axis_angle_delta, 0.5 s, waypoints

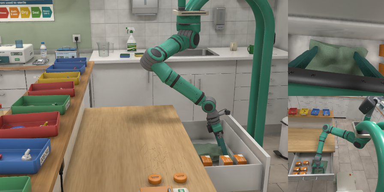R -53 467 691, -32 4 -95, 8 100 1, 126. Camera 502 2066 1507, -7 -95 -29, -100 8 -1

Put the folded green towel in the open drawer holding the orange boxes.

position: 1.8 -4.4 0.2; rotation: -0.02 0.05 1.00 4.3; gripper: 12.6
